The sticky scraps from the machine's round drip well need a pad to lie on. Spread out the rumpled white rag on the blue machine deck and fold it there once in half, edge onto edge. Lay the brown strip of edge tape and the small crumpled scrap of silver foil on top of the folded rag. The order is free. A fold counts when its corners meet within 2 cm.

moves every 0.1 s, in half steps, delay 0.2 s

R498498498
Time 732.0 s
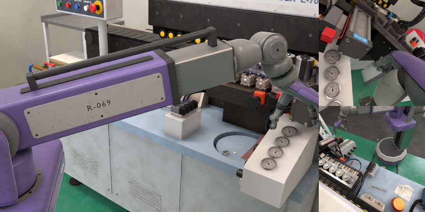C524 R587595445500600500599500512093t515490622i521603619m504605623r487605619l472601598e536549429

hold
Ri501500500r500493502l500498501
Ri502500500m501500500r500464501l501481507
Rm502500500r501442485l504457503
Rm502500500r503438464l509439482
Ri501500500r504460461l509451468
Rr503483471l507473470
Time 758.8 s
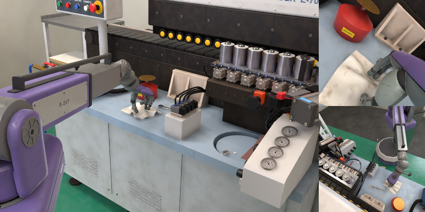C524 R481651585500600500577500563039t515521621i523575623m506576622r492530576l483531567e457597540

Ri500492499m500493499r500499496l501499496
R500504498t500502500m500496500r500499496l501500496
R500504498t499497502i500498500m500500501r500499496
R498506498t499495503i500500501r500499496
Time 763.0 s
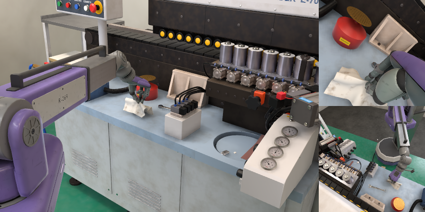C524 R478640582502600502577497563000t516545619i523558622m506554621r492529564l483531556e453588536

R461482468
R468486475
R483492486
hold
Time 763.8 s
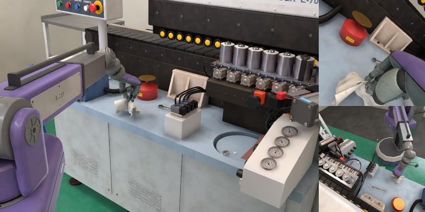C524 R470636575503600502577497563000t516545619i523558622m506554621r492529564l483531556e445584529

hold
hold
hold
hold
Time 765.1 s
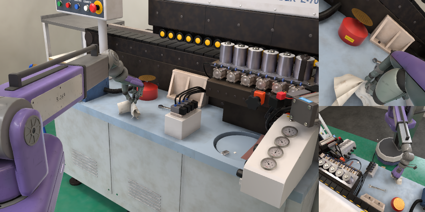C524 R472639577502600502577497563000t516545619i523558622m506554621r492529564l483531556e448587532

R530520525
R530522523
R530522521
R528522521
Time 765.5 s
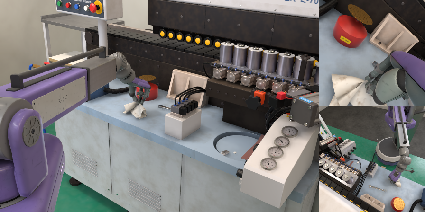C524 R479643583502600502577497563000t516545619i523558622m506554621r492529564l483531556e454590537

R524520521
R522518518
R515512510
hold
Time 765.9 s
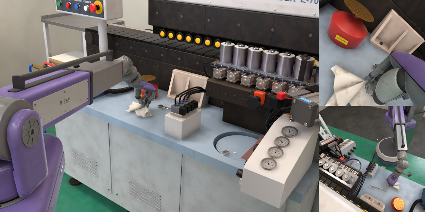C524 R485648588502600502577497563000t516545619i523558622m506554621r492529564l483531556e459594542

hold
hold
R497484494493500509500
R493470489484500518500
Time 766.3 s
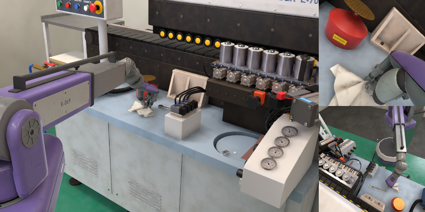C524 R487650589502600502577497563000t516545619i523558622m506554621r492529564l483531556e460596543

R491460485479500524500
R490462483479498526500
R486466480479498526500
R484470478479500526500
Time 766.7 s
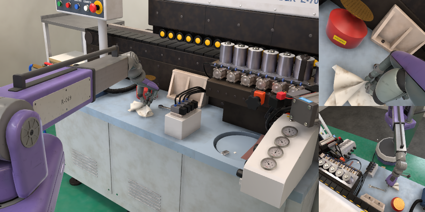C524 R485645587493600494577510563000t516545619i523558622m506554621r492529564l483531556e464589545

R480474476479500524500
R481478474482500522500
R481480474482500522500
R483482474484500520500
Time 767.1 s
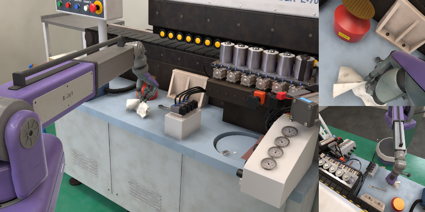C524 R482640583476595481574531560000t516545619i523557622m506554621r492529564l483531556e468581548

R488486483488500515500
hold
hold
hold
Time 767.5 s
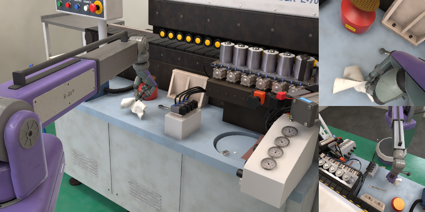C524 R478636578465589471569546557000t516545619i523557622m506554621r492529564l483531556e471578549

hold
hold
hold
hold
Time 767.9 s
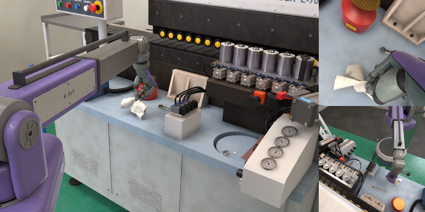C524 R478636578464588470568547556000t516545619i523557622m506554621r492529564l483531556e472578550

hold
hold
hold
R510510501
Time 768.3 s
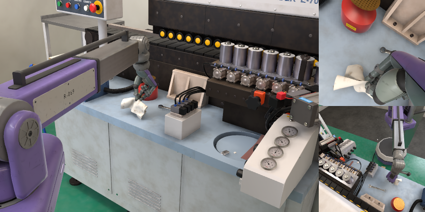C524 R478636578464588470568547556000t516545619i523557622m506554621r492529564l483531556e472578550

R522520502
R532522503500496498500
R534516501502494496500
R534512501503492494500
R530510499502494496500
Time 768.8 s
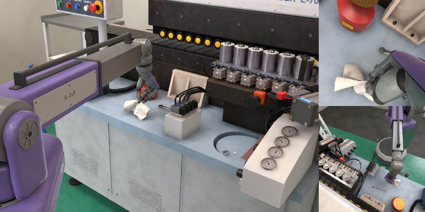C524 R481640578464588470568547557000t516545619i523557622m506554621r492529564l483531556e475580550

R520506500502496498500
hold
hold
hold
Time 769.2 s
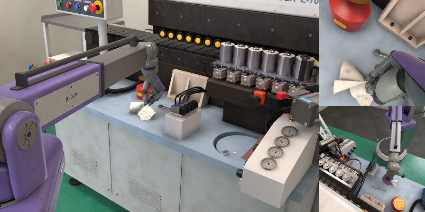C524 R487642579468590470567544560000t516545619i523557622m506554621r492529564l483531556e479583550

hold
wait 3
R492490497498512504500
R486484497495526510500
R482480496493534513500
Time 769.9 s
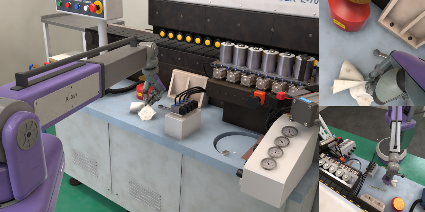C524 R487642579468590470566544560000t516545619i523557622m506554621r492529564l483531556e479583550

R482480494492534515500
R481480494490534515500
R480482496492534515500
R480484496492532517500
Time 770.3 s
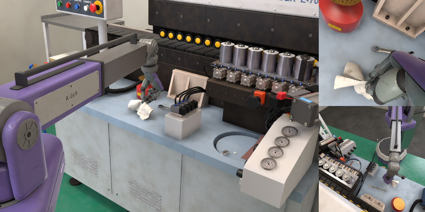C524 R484639578455586474573552545000t516545619i523557622m506554621r492529564l483531556e479580552

R480488496494528521500
R480492496493526525500
R479494494495526526500
R479496494495526528500
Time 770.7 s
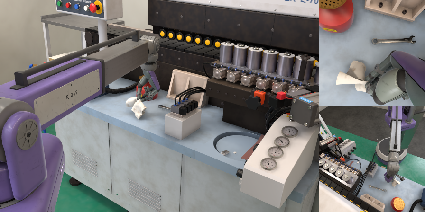C524 R479636578441578481574562525000t516545619i523557622m506554621r492529564l483531556e481578553

R479496494495526528500
R479496494493526527500
R479496494496524524500
R486498497496516516500
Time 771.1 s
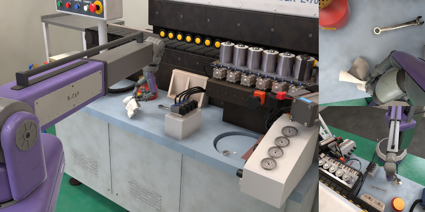C524 R474635577425565491565576510000t516545619i523557622m506554621r492529564l483531556e485580552

R494498497
hold
hold
hold
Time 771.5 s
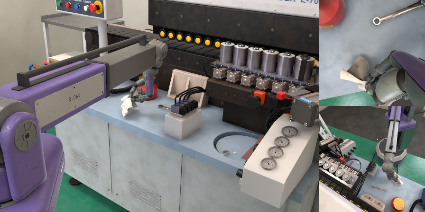C524 R471635577417556499556583501000t516545619i523557622m506554621r492529564l483531556e488581550

hold
hold
hold
hold
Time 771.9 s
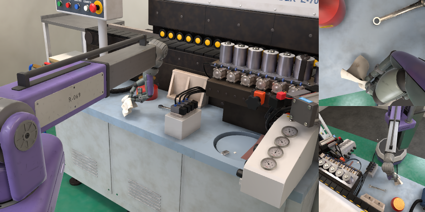C524 R471635577417556498556583501000t516545619i523557622m506554621r492529564l483531556e488581550

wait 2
R486498478502490500500
R472498457502478498500
R464498440500470498500
R462498438500468498500
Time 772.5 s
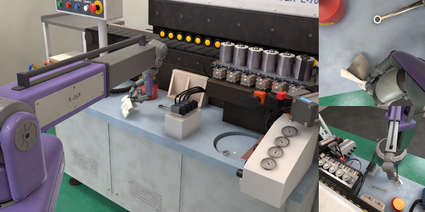C524 R470635575417556495556583504000t516545619i523557622m506554621r492529564l483531556e487581550

R462498436500468498500
R462500438500468496500
R466506442500468496500
R471516449500468496500
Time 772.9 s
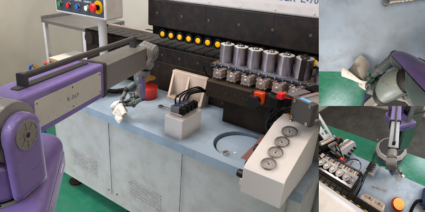C524 R462635562421558479556581516000t516545619i523557622m506554621r492529564l483531556e480581542

R478524458502468496500
R485530466502472496500
R496534481502482496500
R506536497500492498500
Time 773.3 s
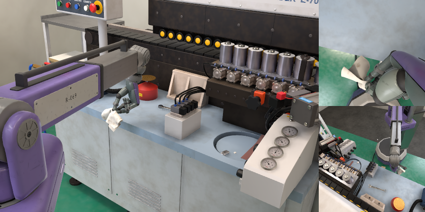C524 R457639552430561463553580529000t516545619i523557622m506554621r492529564l483531556e472583536

R517528512500498498500
R522516520
R526508523502500498500
R528504523502500496500
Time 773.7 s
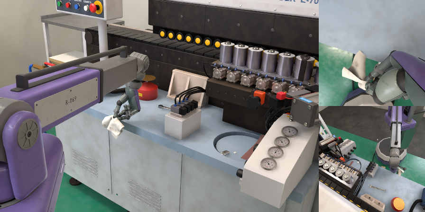C524 R459645552433562459553579532000t516545619i523557622m506554621r492529564l483531556e472589536

R528500525
R528498525502502496500
R526500525502500496500
R526502525502500496500
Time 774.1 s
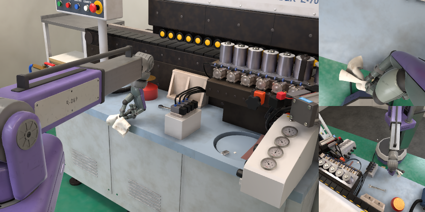C524 R464646557434563460554578533000t516545619i523557622m506554621r492529564l483531556e476590540

R526502525504500496500
R528502523505500494500
R526502523505500494500
R526502525503500494500
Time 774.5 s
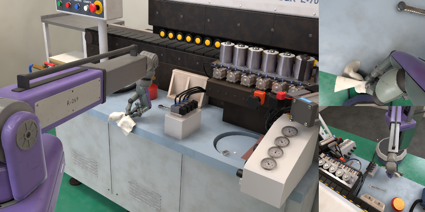C524 R469647562435565461555576534000t516545619i523557622m506554621r492529564l483531556e480590545

R526504525503500494500
R526504521503500494500
R517502514
hold
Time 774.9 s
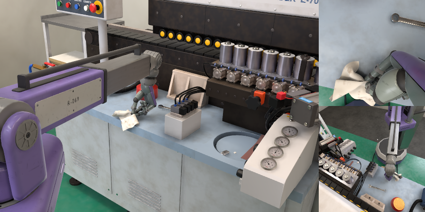C524 R475648567438569462559573536000t516545619i523557622m506554621r492529564l483531556e483590549

hold
hold
R502480500502514500500
R506462503502526500500
R508452505502534500500
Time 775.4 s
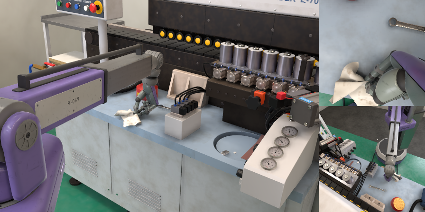C524 R476648569439569462559572536000t516545619i523557622m506554621r492529564l483531556e484590550

R507456507500534500500
R505466509500534504500
R505474509499532508500
R507484509499532512500
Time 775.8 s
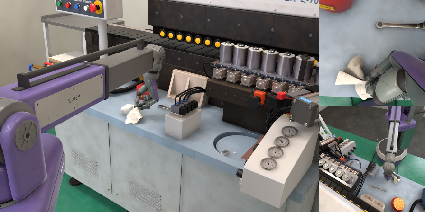C524 R478641570432570476565572524000t516545619i523557622m506554621r492529564l483531556e485584548

R509486511499532512500
R509488511499532512500
R509488511499532512500
R507488511499534514500
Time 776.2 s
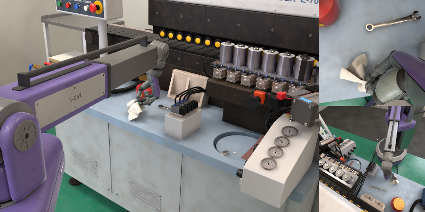C524 R479637573424565492564576509000t516545619i523557622m506554621r492529564l483531556e489581548

R507488511499532512500
R505492507501520508500
hold
hold
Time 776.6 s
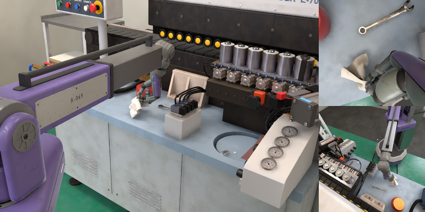C524 R480635576419558509558581494000t516545619i523557622m506554621r492529564l483531556e493581546

R498498498500500500500
hold
hold
hold
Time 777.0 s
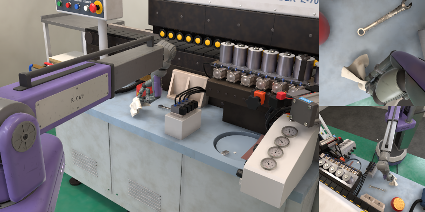C524 R480634577419557512556582493000t516545619i523557622m506554621r492529564l483531556e494581546

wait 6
R500500500
R494510503498500500500
R485520505498500498500
R475520508
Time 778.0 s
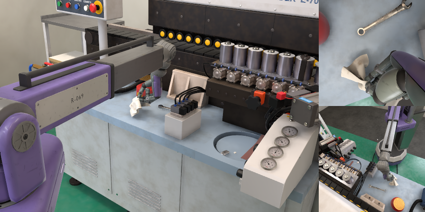C524 R480635577419557512556582493000t516545619i523557622m506554621r492529564l483531556e494581546

R471514511498500496500
R466508515499500494500
R466508515501500494500
R467506513501500494500
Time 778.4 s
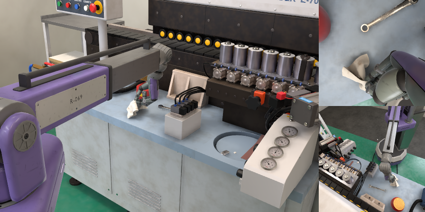C524 R476638578419558511558581491000t516545619i523557622m506554621r492529564l483531556e490584548

R469504513
R479502508
R492500503500500498500
hold
